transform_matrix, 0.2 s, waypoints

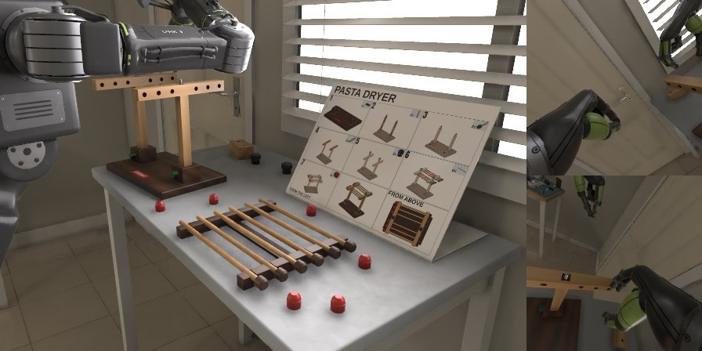R 506 87 296, 0 14 -99, 54 83 12, 49, tips 14 15 124, 23 78 125, 6 79 125, -10 40 63, -22 39 57. L 472 350 337, 40 -14 -91, -85 31 -42, 0, tips 14 -45 124, 17 -53 125, 6 -45 63, -10 -43 56, -22 -42 51. Base. Camera -296 -926 401, 72 61 -33, 65 -76 0
right matrix: -0.839 0.544 -0.001 0.506 0.538 0.830 0.145 0.087 0.079 0.121 -0.989 0.296; gripper: 0.049; thumb: 0.014 0.015 0.124; index: 0.023 0.078 0.125; middle: 0.006 0.079 0.125; ring: -0.010 0.040 0.063; little: -0.022 0.039 0.057
left matrix: -0.345 -0.850 0.397 0.472 -0.938 0.315 -0.143 0.350 -0.004 -0.422 -0.907 0.337; gripper: 0.000; thumb: 0.014 -0.045 0.124; index: 0.017 -0.053 0.125; middle: 0.006 -0.045 0.063; ring: -0.010 -0.043 0.056; little: -0.022 -0.042 0.051
base: 0.000 0.000 0.000

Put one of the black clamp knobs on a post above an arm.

right matrix: -0.556 0.831 -0.024 0.575 0.817 0.551 0.168 0.020 0.153 0.074 -0.986 0.274; middle: 0.006 0.080 0.126; ring: -0.010 0.040 0.066; little: -0.021 0.039 0.060
left matrix: -0.344 -0.851 0.396 0.471 -0.939 0.315 -0.138 0.350 -0.008 -0.420 -0.908 0.337; thumb: 0.017 -0.066 0.114; index: 0.021 -0.031 0.115; middle: 0.006 -0.044 0.063; little: -0.021 -0.041 0.051
base: 0.000 0.000 -0.001
